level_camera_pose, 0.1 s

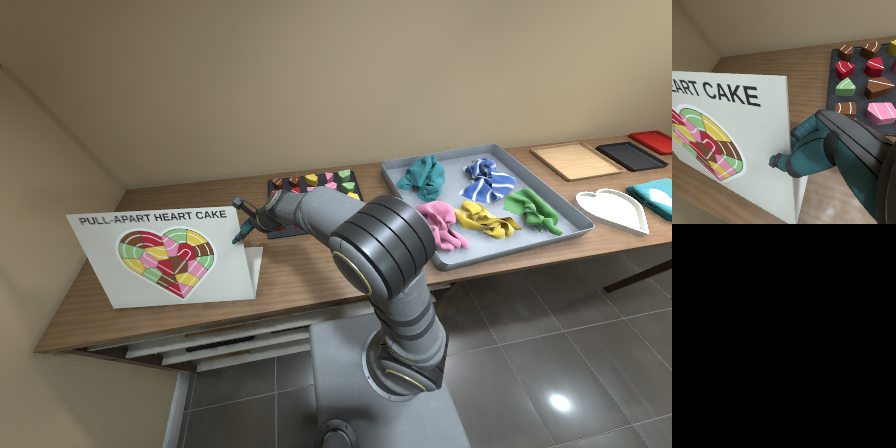R -275 515 348, -72 54 -44, -15 50 85, 0, tips 13 34 104, 15 44 104, 4 43 105. Base. Head -10 52. Camera 696, 0 79 62, 100 0 0
R431629337428554456485550585000t500500500i500500500m500500500 B500500500 E500500

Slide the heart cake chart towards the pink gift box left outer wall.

R422629335428553456485550585000t504527486i501487493m500488493
